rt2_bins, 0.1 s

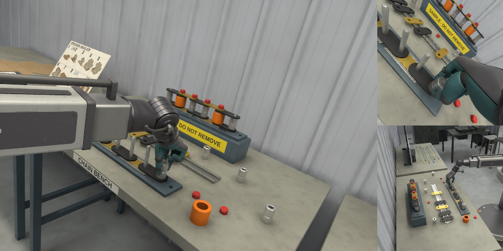R 680 -19 905, 0 0 -100, 94 35 0, 20, tips 15 26 122, 24 61 123, 6 62 123, -8 28 64, -17 31 56. Base. Camera 170 -496 1311, 73 59 -35, 68 -71 21

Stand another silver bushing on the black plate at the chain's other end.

0 128 128 128 128 128 128 240 128 124 130 129 130 129 128 129 129 128 128 128 128 128 128 128 128 128
